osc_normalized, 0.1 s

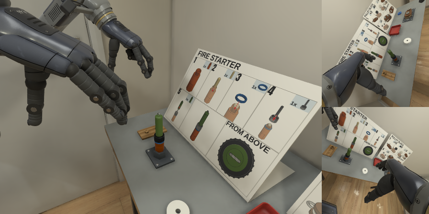R 424 -52 283, 0 0 -100, 100 0 0, 96, tips 15 -12 123, 21 106 124, 4 106 125, -13 107 122, -28 104 102. L 504 223 242, 0 -1 -100, -89 46 -1, 96, tips 15 12 123, 23 -106 124, 6 -106 126, -10 -40 66, -21 -39 60. Camera 498 -287 421, 16 84 -51, 98 -20 -1

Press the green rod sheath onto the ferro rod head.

[0.000, 0.000, 0.000, 0.000, 0.000, 0.000, -1.00, 0.000, 0.000, 0.000, 0.000, 0.000, 0.000, 0.000, 0.000, 0.000, 0.000, 0.000, 0.000, 0.000, 0.000, 0.000, -0.022, 0.036, -0.003, 0.004, -0.002, 0.012, -1.00, 0.000, 0.000, 0.000, 0.000, 0.000, 0.000, 0.000, 0.000, 0.000, 0.000, 0.000, 0.000, 0.000, 0.000, 0.000]
